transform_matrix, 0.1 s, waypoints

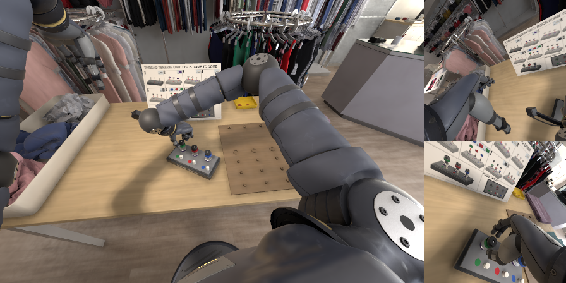R 548 -115 89, 0 0 -100, 55 -83 0, 33, tips 15 22 124, 24 71 126, 6 71 125, -10 40 65, -22 40 59. L 609 48 377, 0 0 -100, -100 0 0, 96, tips 15 12 123, 21 -106 124, 4 -106 125, -13 -107 122, -28 -104 102. Base. Camera 120 -37 543, 59 -32 -74, -47 -88 0
right matrix: 0.833 0.554 -0.002 0.548 0.554 -0.833 -0.001 -0.115 -0.003 -0.001 -1.000 0.089; gripper: 0.033; thumb: 0.015 0.022 0.124; index: 0.024 0.071 0.126; middle: 0.006 0.071 0.125; ring: -0.010 0.040 0.065; little: -0.022 0.040 0.059
left matrix: 0.000 -1.000 -0.002 0.609 -1.000 0.000 0.000 0.048 0.000 0.002 -1.000 0.377; gripper: 0.096; thumb: 0.015 0.012 0.123; index: 0.021 -0.106 0.124; middle: 0.004 -0.106 0.125; ring: -0.013 -0.107 0.122; little: -0.028 -0.104 0.102
base: 0.000 0.000 0.000

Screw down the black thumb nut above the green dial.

right matrix: 0.694 0.720 -0.001 0.547 0.720 -0.694 -0.001 -0.116 -0.002 0.000 -1.000 0.089; index: 0.024 0.071 0.125; middle: 0.007 0.071 0.125; ring: -0.010 0.041 0.064
left matrix: 0.001 -1.000 -0.001 0.609 -1.000 -0.001 0.000 0.047 0.000 0.001 -1.000 0.379
base: 0.001 0.000 0.000
